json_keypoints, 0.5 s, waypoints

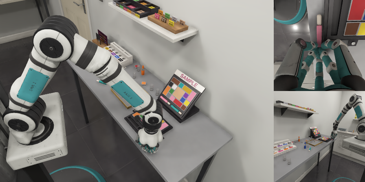R 503 -149 18, -1 3 -100, 78 -63 -2, 7, tips 0 -20 146, 19 -5 145, 5 1 149, -5 7 148, -4 -5 149. Base. Camera 278 -606 826, 25 70 -67, 94 -34 0
{"arm": {"points": [504.0, -152.7, 137.6, 492.6, -141.0, 17.9, 513.5, -157.9, 17.3], "thumb": [0.0, -20.3, 145.8], "index": [18.9, -5.2, 145.4], "middle": [5.2, 0.7, 149.0], "ring": [-5.1, 7.0, 147.9], "little": [-4.5, -5.5, 149.2]}, "base": [0.0, 0.0, 0.000]}

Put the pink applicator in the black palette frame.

{"arm": {"points": [509.9, -174.9, 137.3, 501.1, -165.2, 17.6, 516.7, -177.8, 17.2], "thumb": [0.0, -16.9, 145.1], "index": [15.9, -6.2, 144.4], "middle": [-2.6, -3.6, 144.9], "ring": [0.0, 0.8, 143.5], "little": [3.8, 1.3, 145.8]}, "base": [0.1, 0.0, 0.000]}
